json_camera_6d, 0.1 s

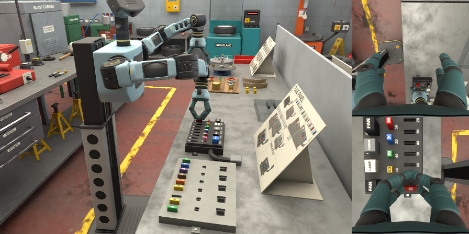R 111 0 1328, -8 100 -2, -98 -7 18, 0, tips 19 -4 129, 19 6 131, -19 19 130, -19 -19 130. L 119 -312 1561, 1 91 40, 98 7 -18, 112, tips 19 66 131, 19 -66 131, -19 -66 131, -19 66 131. Base. Camera 1473, -1 -92 -40
{"right": {"position": [0.111, 0.000, 1.328], "rotation": [-0.175, -0.030, -0.984, -0.982, -0.071, 0.176], "gripper": 0.000, "thumb": [0.019, -0.004, 0.129], "index": [0.019, 0.006, 0.131], "middle": [-0.019, 0.019, 0.130], "ring": [-0.019, -0.019, 0.130]}, "left": {"position": [0.119, -0.312, 1.561], "rotation": [0.192, -0.398, 0.897, 0.981, 0.072, -0.178], "gripper": 0.112, "thumb": [0.019, 0.066, 0.131], "index": [0.019, -0.066, 0.131], "middle": [-0.019, -0.066, 0.131], "ring": [-0.019, 0.066, 0.131]}, "base": [0.000, 0.000, 0.000]}

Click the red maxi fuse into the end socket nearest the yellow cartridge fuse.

{"right": {"position": [0.112, 0.006, 1.330], "rotation": [-0.174, -0.030, -0.984, -0.982, -0.072, 0.176], "gripper": 0.000, "thumb": [0.019, 0.022, 0.112], "index": [0.019, -0.032, 0.099], "middle": [-0.019, -0.021, 0.105], "ring": [-0.019, 0.021, 0.105]}, "left": {"position": [0.119, -0.312, 1.560], "rotation": [0.192, -0.399, 0.896, 0.981, 0.073, -0.178], "gripper": 0.112, "thumb": [0.019, 0.066, 0.131], "index": [0.019, -0.066, 0.131], "middle": [-0.019, -0.066, 0.131], "ring": [-0.019, 0.066, 0.131]}, "base": [0.000, 0.000, 0.000]}
